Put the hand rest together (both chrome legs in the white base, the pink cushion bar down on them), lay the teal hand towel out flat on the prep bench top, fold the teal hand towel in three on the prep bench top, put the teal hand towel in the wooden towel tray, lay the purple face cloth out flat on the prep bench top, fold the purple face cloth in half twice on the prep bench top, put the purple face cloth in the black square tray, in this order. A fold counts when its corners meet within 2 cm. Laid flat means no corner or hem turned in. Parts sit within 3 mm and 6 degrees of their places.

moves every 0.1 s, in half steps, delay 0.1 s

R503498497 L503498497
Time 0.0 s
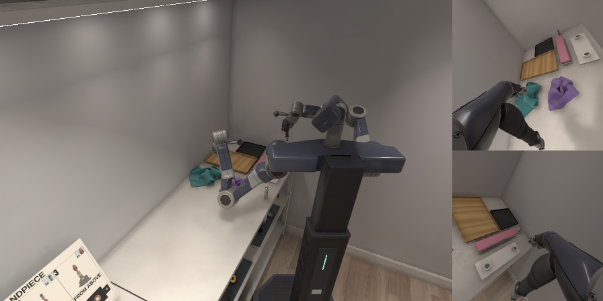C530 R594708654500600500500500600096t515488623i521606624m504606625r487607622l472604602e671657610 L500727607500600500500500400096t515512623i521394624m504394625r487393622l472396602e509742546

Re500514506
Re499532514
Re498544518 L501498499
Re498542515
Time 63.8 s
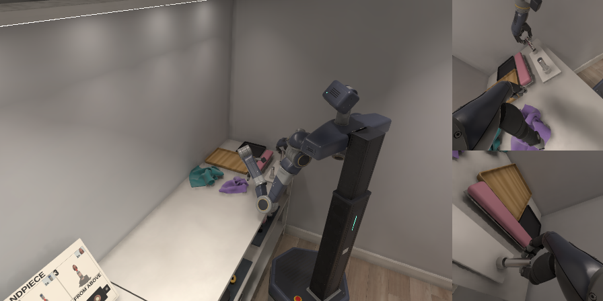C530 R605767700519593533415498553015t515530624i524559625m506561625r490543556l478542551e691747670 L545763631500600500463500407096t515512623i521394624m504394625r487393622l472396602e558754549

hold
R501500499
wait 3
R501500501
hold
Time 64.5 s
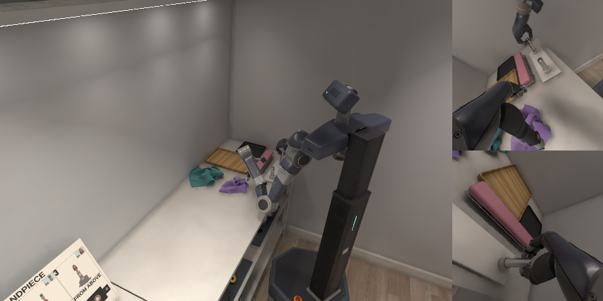C530 R605769700518593532415498553015t515530624i524559625m506561625r490543556l478542551e691747669 L545764631500600500463500407096t515512623i521394624m504394625r487393622l472396602e558754549

R501500501
R503502500
R503504500
R503506500
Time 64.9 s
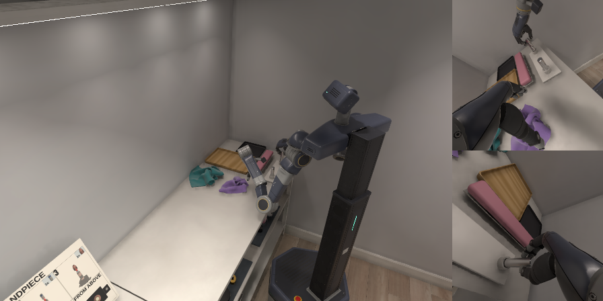C530 R605769700518593533415498553015t515530624i524559625m506561625r490543556l478542551e692747669 L545764631500600500463500407096t515512623i521394624m504394625r487393622l472396602e558754549

R503506500
R501506499
R501506499
R501506499
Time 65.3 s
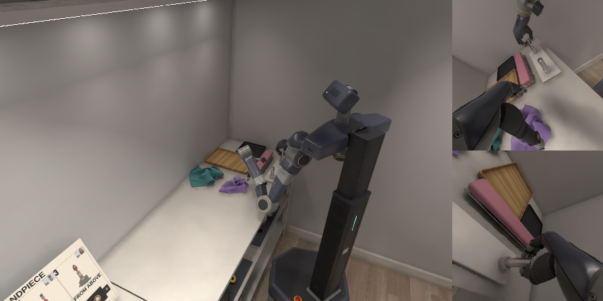C530 R605771701518593533415498553015t515530624i524559625m506561625r490543556l478542551e692748668 L545763631500600500463500407096t515512623i521394624m504394625r487393622l472396602e558754549

hold
hold
hold
R501502499t502518494i498490497m500493497
R500506500t503520493i498490496
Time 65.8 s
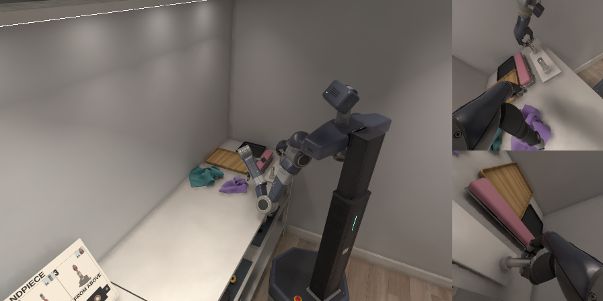C530 R605771701518593532415498553015t515530624i524559625m506561625r490543556l478542551e692748667 L545764631500600500463500407096t515512623i521394624m504394625r487393622l472396602e558754549

R500510500t503521493i498489496m500491496
R500512500i498488496
R501510499
R503508497
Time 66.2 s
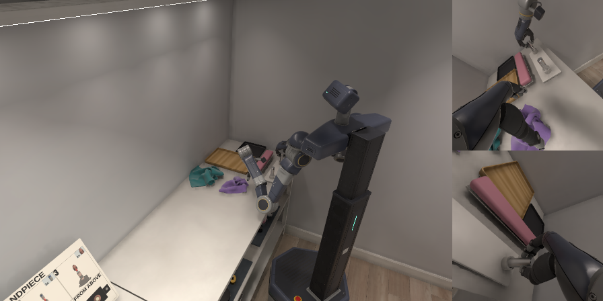C530 R604774701518593532415498553014t515531624i524559625m506561625r490543556l478542551e692749666 L545763631500600500463500407096t515512623i521394624m504394625r487393622l472396602e558754549

R504508499
R503510500
R503512500
R503512500
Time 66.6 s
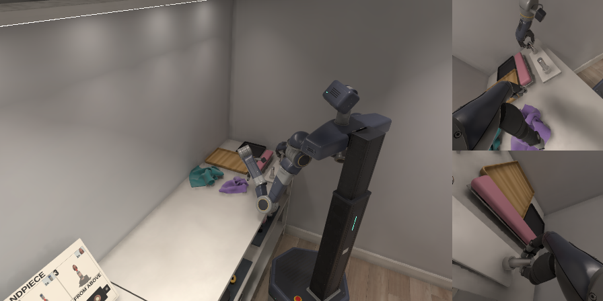C530 R604775701517593533415497553014t515531624i525558625m506561625r490543556l478542551e693749665 L545763630500600500463500407096t515512623i521394624m504394625r487393622l472396602e558754549

hold
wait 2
Rt502510497i498495498m500496498
R503506500t500501500i500500501m500499500
R503504500t500499500i500502500m500502500
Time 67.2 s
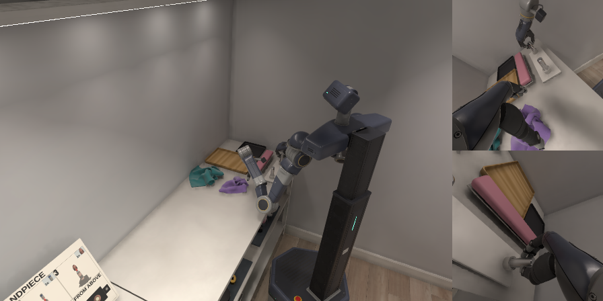C530 R604775700517593533415497553014t514530624i524558625m506561625r490543556l478542551e693749665 L545764630500600500463500407096t515512623i521394624m504394625r487393622l472396602e558754550

R504502502t500498500i500503500m500503500
Rt500497500i500503499m500504500
Rt500493499i500511499m500508500r500499502l500499501
Rt501487500i500517499m500513500r500497503l500500503
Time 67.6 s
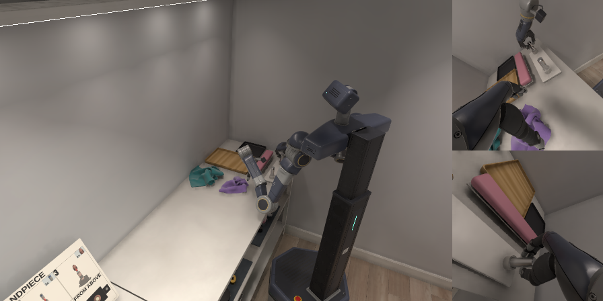C530 R605776701518593532415498553020t514528624i524562626m506564625r490543556l478542551e693750665 L544764631500600500463500407096t515512623i521394624m504394625r487393622l472396602e558754550

Rt501490500i499514500r500498506l500499504
Rr500499504l501497504
R501498499t500499500l501498505
R501496499t500498500i500502500m500503500r500500502
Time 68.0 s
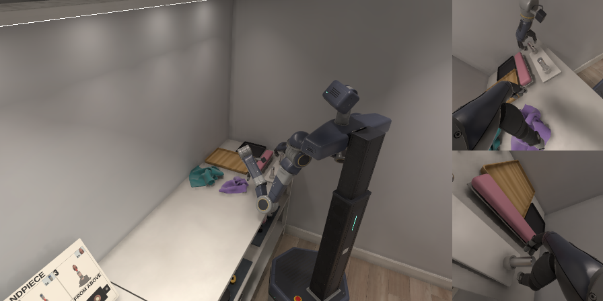C530 R605776701518593532415498553045t515516624i524577625m506576625r490540561l478540555e693750665 L545763631500600500463500407096t515512623i521394624m504394625r487393622l472396602e558754549

R500490497t500489500i500510500m500511500r500500502
R500482497t500484500i500515500m500516500r500500502l500500502
R500466494t500487500r500500502
R496452493499500501500m500507500r500500502e486482529
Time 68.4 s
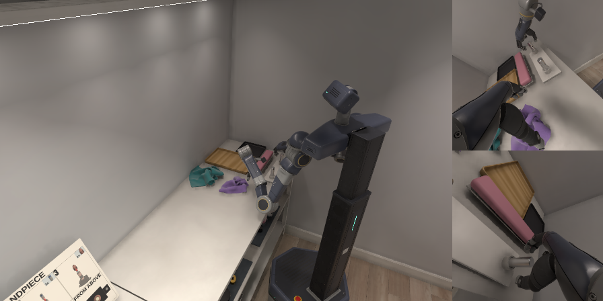C530 R605773701518593532415498553064t515507624i524587625m506586625r490540563l479539559e692749666 L545763631500600500463500407096t515512623i521394624m504394625r487393622l472396602e558754549

R482452495494498503500i500502500r500500502
R465460500490496504500
R449476500483494508500
R436492501478492512500
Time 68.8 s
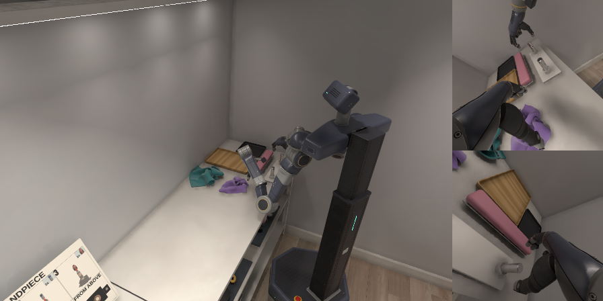C530 R600764700516594529415498552078t515500624i524593625m506593625r490540566l478539560e687744673 L545763631500600500463500407096t515512623i521394624m504394625r487393622l472396602e558755549

R432500505477492513500
R434502511475492514500
R439512510478494512500
R444524507482496510500
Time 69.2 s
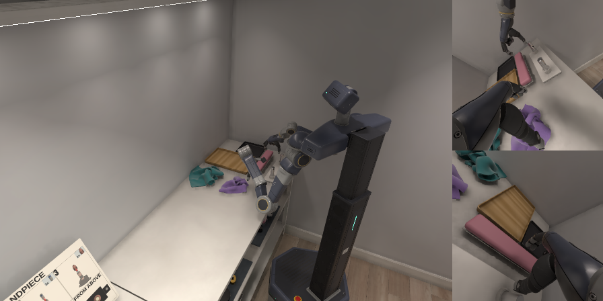C530 R585764700506599512412500547078t515500624i524593625m506593625r490540566l478539560e678741677 L544764631500600500463500407096t515512623i521394624m504394625r487393622l472396602e558755549

R456536505488498508500
R471540504494498505500e486500496
R486532502497500503500
R494520503497500503500
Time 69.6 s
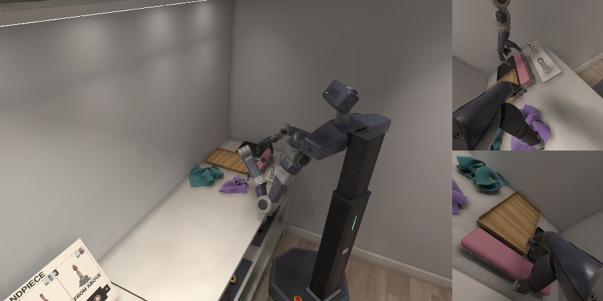C530 R574771701501600502411500545078t515500624i524593625m506593625r490540566l478539560e672740677 L544763631500600500463500407096t515512623i521394624m504394625r487393622l472396602e558754549

R497508500
hold
hold
R503504500t500502500i500499500m500499500
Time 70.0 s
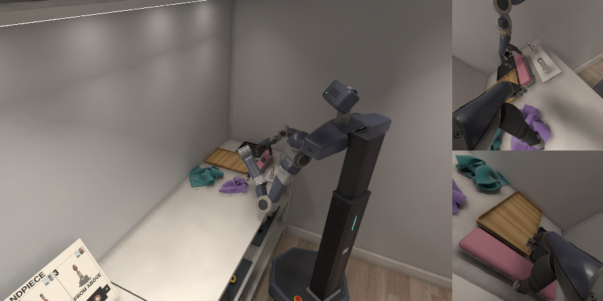C530 R573773702500600500411500545078t515500624i524593625m506593625r490540566l478539560e671740677 L544764631500600500463500407096t515512623i521394624m504394625r487393622l472396602e558754549

R503508500t500507500i500497500m500497500r500500499l500500499
R501514499t500501500i500499500m500499500r500500501l501500500
R500522497i500499500m500499500r500500501
R499528499t500498500r500500501
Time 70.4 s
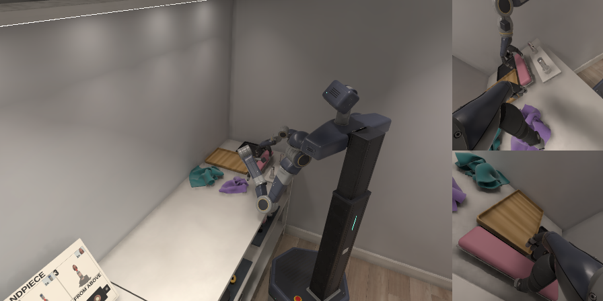C530 R573776702500600500411500545073t515504624i524592625m506592625r490540566l479539559e672741676 L544764631500600500463500407096t515512623i521394624m504394625r487393622l472396602e558754549

R500530500
R501528499
R501524499
R501516499
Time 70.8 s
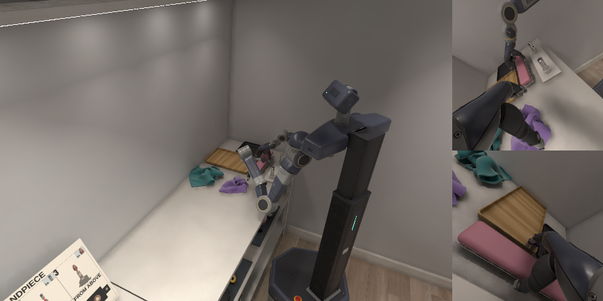C530 R572783702500600500411500545074t515502624i524591625m506592625r490540566l479539560e672743674 L544764631500600500463500407096t515512623i521394624m504394625r487393622l472396602e558754549

R503510497
hold
hold
R503500500
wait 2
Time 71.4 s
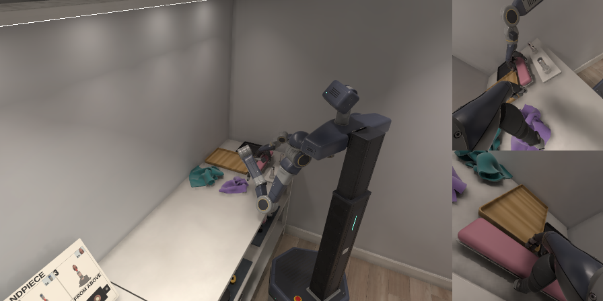C530 R573785702500600500411500545074t515502624i524591625m506592625r490540566l479539560e672744673 L544764631500600500463500407096t515512623i521394624m504394625r487393622l472396602e558754549

hold
Rt500505500i500495500m500495500
hold
Rt500505500i500495500m500495500
Rt500505500i500495500m500495500
R501498499t500505500i500495500m500495500
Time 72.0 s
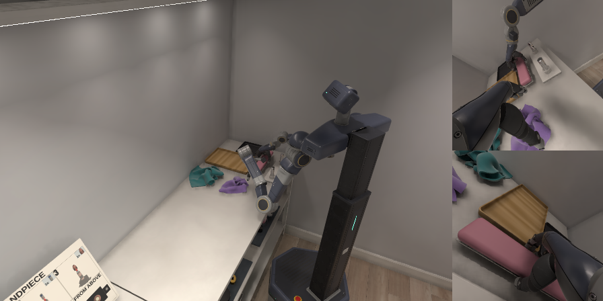C530 R573785702500600500411500545065t515507624i524586625m506587625r490540566l479539560e672744673 L544764631500600500463500407096t515512623i521394624m504394625r487393622l472396602e558754549

Rt500505500i500495500m500495500
Rt500499500i500495500m500495500
Ri500495500m500495500
Rt500504500i500499500m500499500r500500499
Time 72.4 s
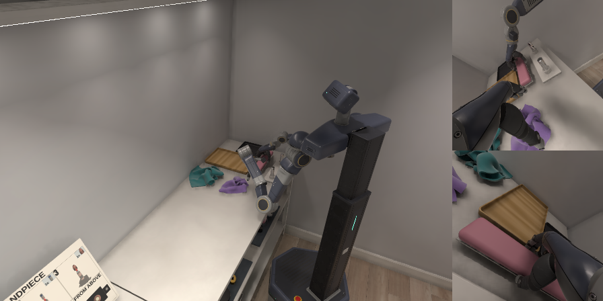C530 R573785702500600500411500545056t515510624i524581625m506581625r490540566l479539560e672744673 L544764631500600500463500407096t515512623i521394624m504394625r487393622l472396602e558754549

Rt501514499i500498499m500498499r500500497l500500498
Rt501521498i500495500m500496499l500500497
Ri499493500m500493499r500500497
Rt501518498i499489499m500490498r500500497l501500497
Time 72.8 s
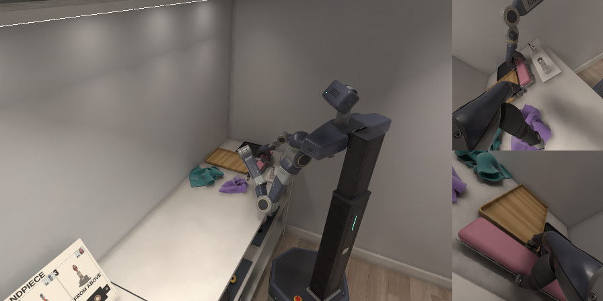C530 R573785702500600500411500545054t515512624i524581625m506581625r490540564l479539558e672744673 L544764631500600500463500407096t515512623i521394624m504394625r487393622l472396602e558754549

Rr500500497
Rr500500497l501501498
R501496499r500500497l500500498
R504490499
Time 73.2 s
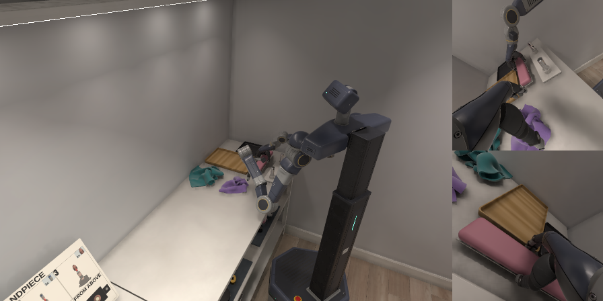C530 R572785702500600500411500545053t515512624i524580625m507580625r490540560l479540555e672744673 L544764631500600500463500407096t515512623i521394624m504394625r487393622l472396602e558754549

R504478499r500501497l500500498
R504466499
R504456499
R504448499r500501499l500501499e498482521
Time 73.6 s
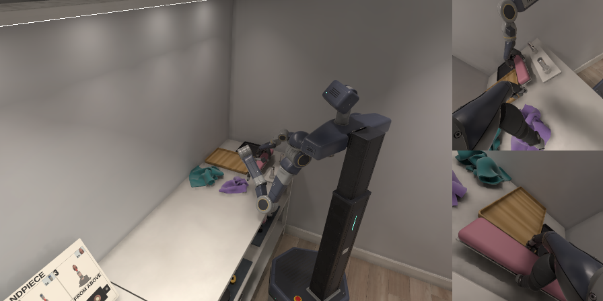C530 R573780702500600500411500545053t515512624i524580625m507580625r490541558l479540552e672743674 L544764631500600500463500407096t515512623i521394624m504394625r487393622l472396602e558754549

R504444499
R504444499
R507444496r499501499l500501499
R510444491
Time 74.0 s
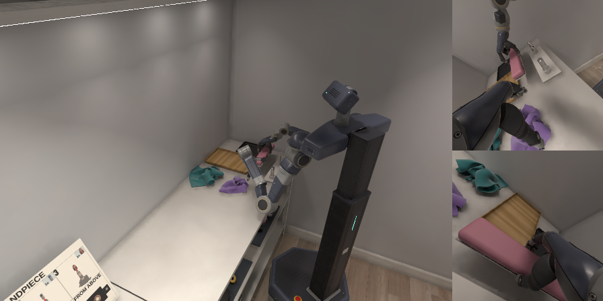C530 R574768702500600500411500545053t515512624i524580625m507580625r490541557l479541552e672740678 L544763631500600500463500407096t515512623i521394624m504394625r487393622l472396602e558755549

R514450485
R522460480
R531472472e517500501
R534484466500502500500
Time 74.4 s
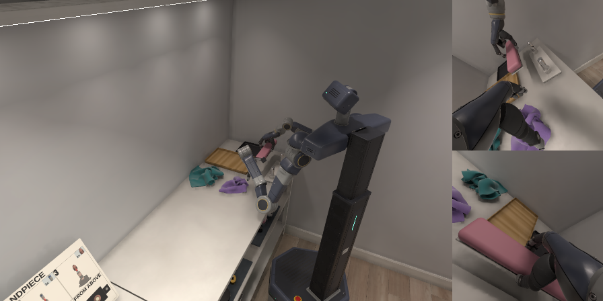C530 R577758698500600500411500545053t515512624i524580625m507580625r490542556l478541551e672738680 L544764631500600500463500407096t515512623i521394624m504394625r487393622l472396602e558755549

R536494462
R536498459
R538500458
R542500457e526518482
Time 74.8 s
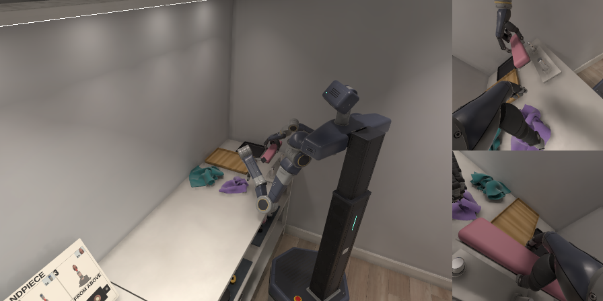C530 R585757689499600501411499546053t515512624i524580625m507580625r490542556l478541551e678741677 L545764631500600500463500407096t515512623i521394624m504394625r487393622l472396602e558755549

R539498459
R533498465
R524498473
R516498482
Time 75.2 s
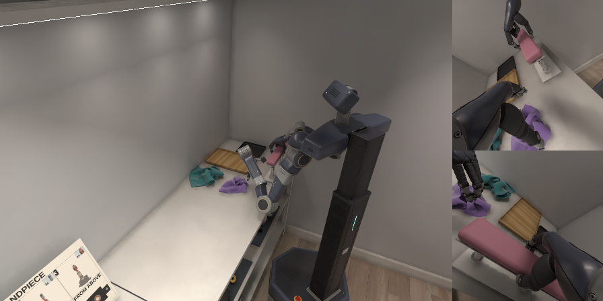C530 R593757681499600501411499546053t515512624i524580625m507580625r490542556l478541551e683746672 L545763631500600500463500407096t515512623i521394624m504394625r487393622l472396602e558754549

R510498491
hold
hold
hold
R501500499500502500500
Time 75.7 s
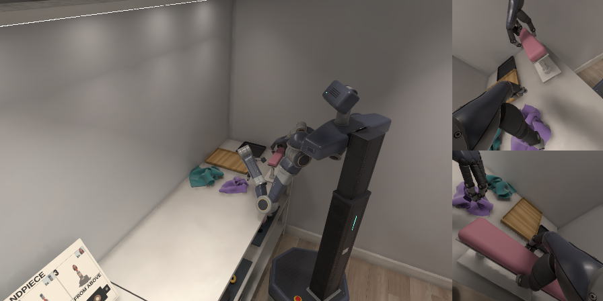C530 R594757680500600500411500546053t515512624i524580625m507580625r490542556l478541551e684747671 L544764631500600500463500407096t515512623i521394624m504394625r487393622l472396602e558754549

R501502499
R502504496499500499500
R503504497500500497500
R501506499500502497500
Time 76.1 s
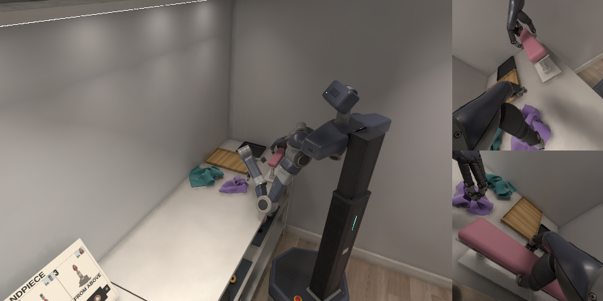C530 R594758679501600500411501546053t515512624i524580625m507580625r490542556l478541551e684747670 L545763631500600500463500407096t515512623i521394624m504394625r487393622l472396602e558754549

R501508499497502497500
R502506496
R502504496499500499500
R501504499
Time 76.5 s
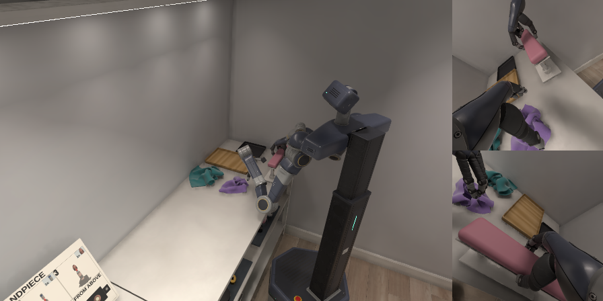C530 R594760679502600499412503547053t515512624i524580625m507580625r490542556l478541551e684747670 L544764631500600500463500407096t515512623i521394624m504394625r487393622l472396602e558754549

R503502500501502499500
hold
R501498499500500500500
hold
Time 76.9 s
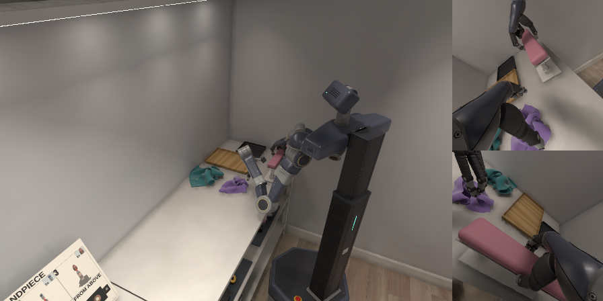C530 R594761679503600499412503548053t515512624i524580625m507580625r490542556l478541551e683747670 L544764631500600500463500407096t515512623i521394624m504394625r487393622l472396602e558754549

hold
R500500500
hold
R500502500
R500504500
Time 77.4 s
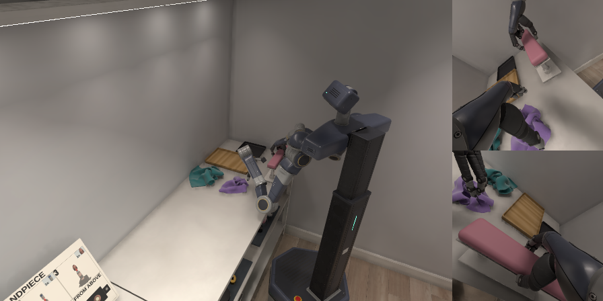C530 R594761679503600499412503548053t515512624i524580625m507580625r490542556l478541551e683747670 L544764631500600500463500407096t515512623i521394624m504394625r487393622l472396602e558754549

R501506499
R503504500
R503504500
R503506497
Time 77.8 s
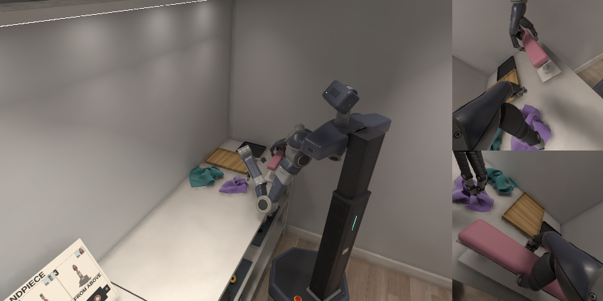C530 R594762680503600499412503548053t515512624i524580625m507580625r490542556l478541551e684748669 L544764631500600500463500407096t515512623i521394624m504394625r487393622l472396602e558754549

R503506497
R501504499
Rt503519497i499491499r500501500
hold
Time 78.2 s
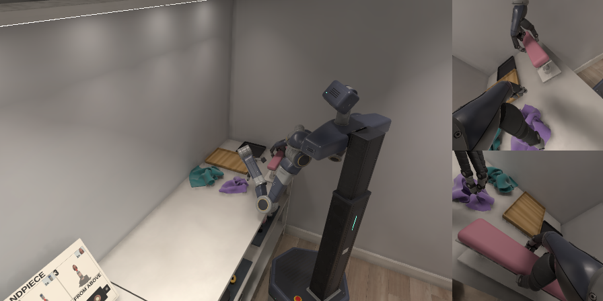C530 R594764680503600499412504548053t515512624i524580625m507580625r490542556l478541551e684749668 L544764631500600500463500407096t515512623i521394624m504394625r487393622l472396602e558754549

R503498497
hold
hold
hold
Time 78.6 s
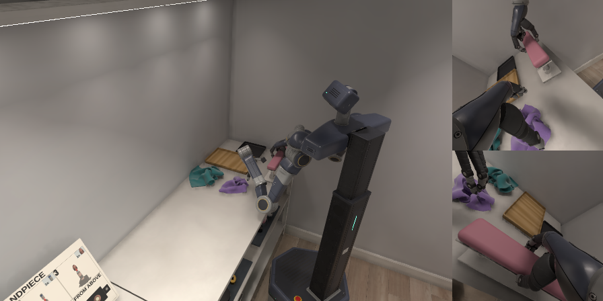C530 R594764679503600499412503547053t515512624i524580625m507580625r490543556l478541551e684749668 L544764631500600500463500407096t515512623i521394624m504394625r487393622l472396602e558754549

R503500500t503528494i499486498m499486497e506498503
R503502500501500501500t503536491i499482497m499482496
R503506500t504537491i498481497
R504508499t503537490i498480496m499481495
R504510499
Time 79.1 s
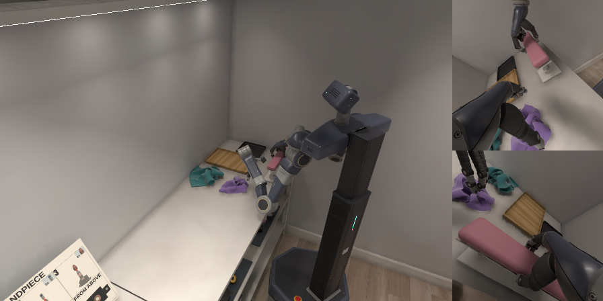C530 R594765680502600500412502547052t515513624i524580625m507580625r490543556l478541551e685749668 L544763631500600500463500407096t515512623i521394624m504394625r487393622l472396602e558754549

R501514499
R501518499
R504520499
R504522499
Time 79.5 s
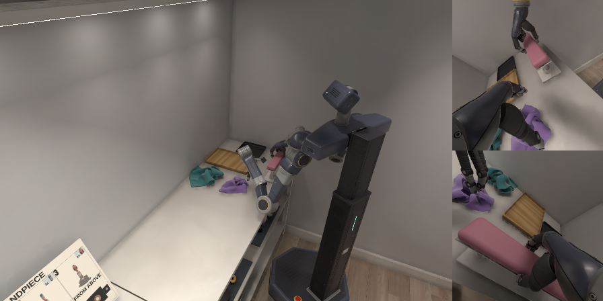C530 R593765680501600500412501547051t515513624i524579625m506580625r490543556l478541551e685749667 L545763630500600500463500407096t515512623i521394624m504394625r487393622l472396602e558754549

R504526499
R504528499497502497500
R504530499
hold
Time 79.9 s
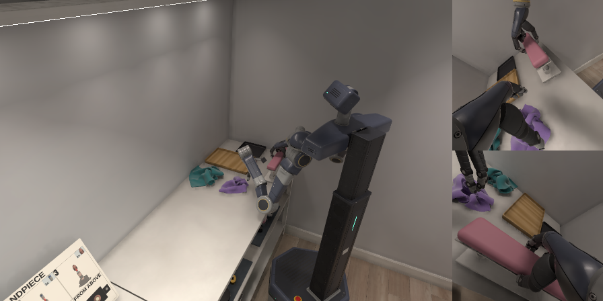C530 R593765680501600500412500548051t514512624i524579625m506579624r490543556l478541551e686750667 L545763630500600500463500407096t515512623i521394624m504394625r487393622l472396602e558754550

hold
hold
hold
hold
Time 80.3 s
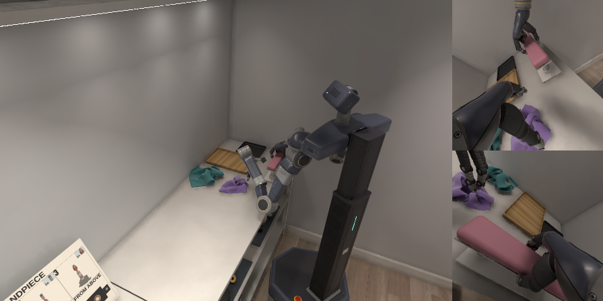C530 R593767680501600500412501548051t514512624i524579625m506579624r490543556l478541551e686750666 L545764631500600500463500407096t515512623i521394624m504394625r487393622l472396602e558754550

R504510499t503531493i499485498m500486497
R503504497t502527496i499488499m500488498
R504502499t502523496i499489499m500490498
R504500499t502520497i499490499m500490498
Rt501518498i499491499m500491499
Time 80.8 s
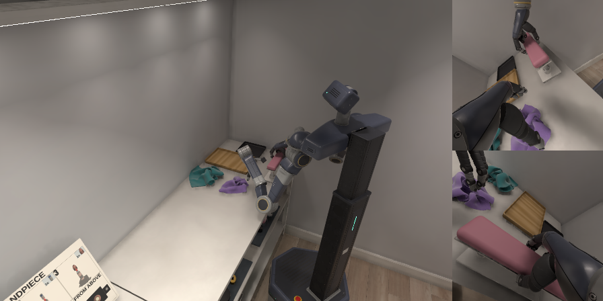C530 R593767680502600499412502548052t515512624i524579625m506580625r490543556l478541551e685750666 L544764631500600500463500407096t515512623i521394624m504394625r487393622l472396602e558754550

R503500497t501517498m500492499
Rt501516499i499492500
hold
Rt501511499i500494499m500494499
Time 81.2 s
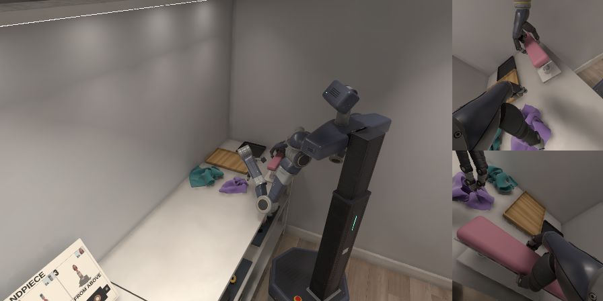C530 R594766680502600499412502548053t515512624i524580625m507580625r490543556l478541551e685750666 L544763631500600500463500407096t515512623i521394624m504394625r487393622l472396602e558754549

Rt500504500i500498500m500498500
Rt500499500i500501500m500501500
Rt500498500i500502500m500502500
Rt500497500i500503500m500503500
Rt500496500i500504500m500504500
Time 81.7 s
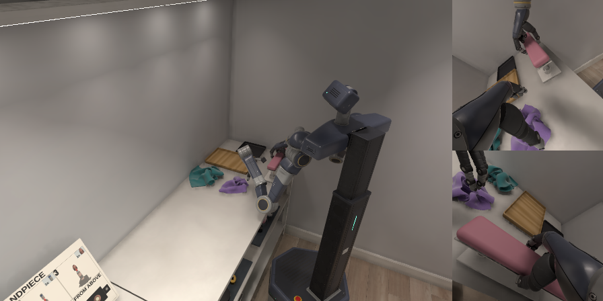C530 R594767680502600499412502548056t515510625i524581626m507582625r490543556l478541551e685750666 L544763631500600500463500407096t515512623i521394624m504394625r487393622l472396602e558754549

Rt500490500i500511500m500511500r500499502l500500503
Rt500488500i500513500m500513500r500498506l500499503
Rt500491500r500499504l501498506
Rl500499504
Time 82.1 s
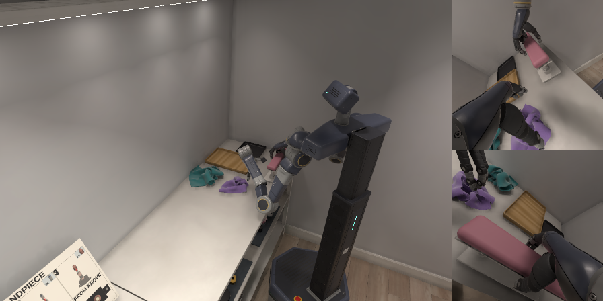C530 R594767680502600499412503548076t515501625i524592626m507592625r490542559l478541553e685750666 L545763631500600500463500407096t515512623i521394624m504394625r487393622l472396602e558754549

Rr500500502
Rl500500502
Rt500501500r500500502
Rr500500502
Rr500500502l501500501
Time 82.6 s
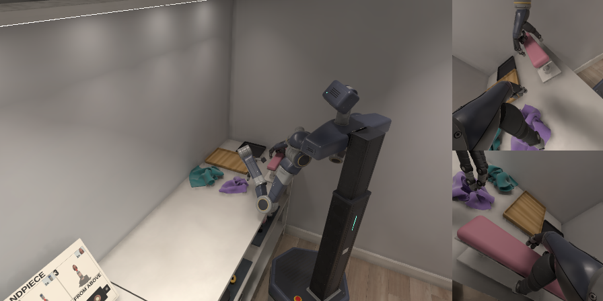C530 R594767680502600499412502548084t515497625i524596626m507597625r490541563l478540558e685750666 L545763631500600500463500407096t515512623i521394624m504394625r487393622l472396602e558754549

Rr500500502
R501492499
R503480500r500499501l500499501
R501462501r500499501
R501448499e485474535
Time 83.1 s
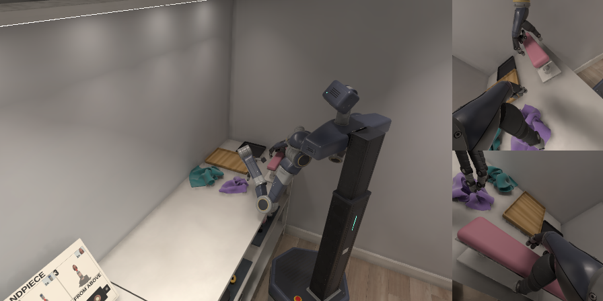C530 R594765680502600499412502548084t515498625i524596626m507597625r490541565l479539559e685749667 L545763631500600500463500407096t515512623i521394624m504394625r487393622l472396602e558754549

R496438490500498500500
R490432482501496501500
R483432472501492501500
R482434465501488501500
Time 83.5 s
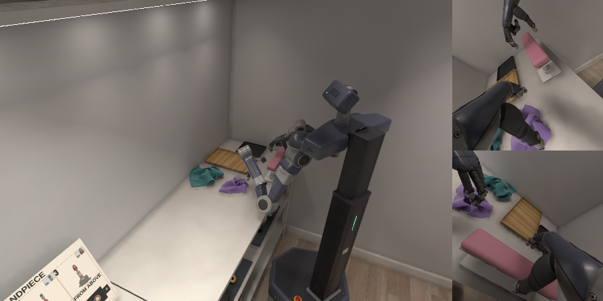C530 R592752678502600500412502547084t515498625i524596626m507597625r490540566l479539560e679743675 L545764631500600500463500407096t515512623i521394624m504394625r487393622l472396602e558754549

R482440462500488503500
R483450464500490503500e463466522
R489466473501494501500
R495480483500496500500
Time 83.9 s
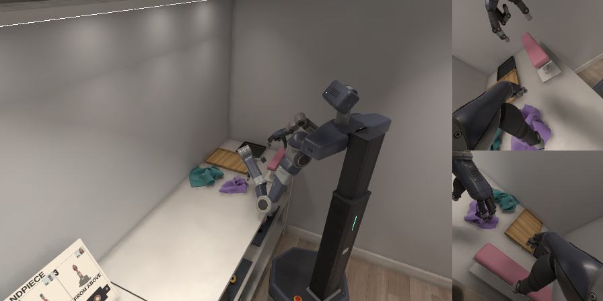C530 R588739670500600500408500539084t515498625i524596626m507597625r490540566l479539560e670735681 L544763631500600500463500407096t515512623i521394624m504394625r487393622l472396602e558754549

R498490491
hold
hold
hold
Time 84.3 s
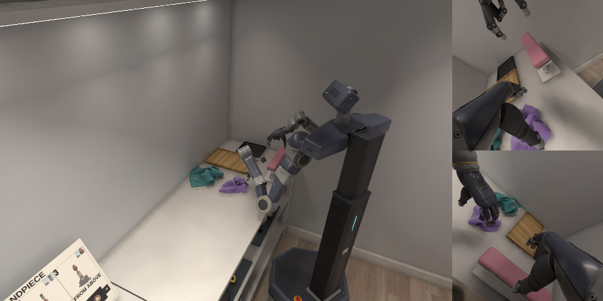C530 R587736668500600500407500538084t515498625i524596626m507597625r490540566l479539560e667733682 L544764631500600500463500407096t515512623i521394624m504394625r487393622l472396602e558754549

hold
hold
R503500500
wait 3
R507502505t500507500i500492500m499491500
R513506515t500511500i500489500m499488500
